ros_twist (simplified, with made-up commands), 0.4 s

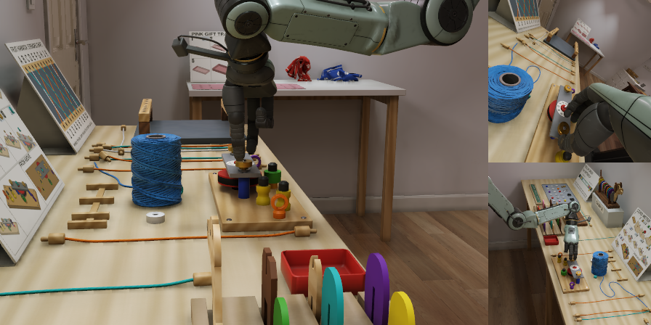R 601 132 108, 0 0 -100, -9 -100 0, 37, tips 19 28 149, 31 84 150, 8 84 150, -14 48 80. Camera 514 1228 318, 7 -97 -21, -100 -8 1

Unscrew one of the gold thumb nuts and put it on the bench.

twist: {linear: {x: -0.005, y: -0.010, z: -0.046}, angular: {x: 0.01, y: -0.01, z: -0.16}}
gripper: {position: 0.037}
thumb: {thumb_x: 0.000, thumb_y: 0.000, thumb_z: 0.000}
index: {index_x: 0.000, index_y: 0.000, index_z: 0.000}
middle: {middle_x: 0.000, middle_y: 0.000, middle_z: 0.000}
ring: {ring_x: 0.000, ring_y: 0.000, ring_z: 0.000}
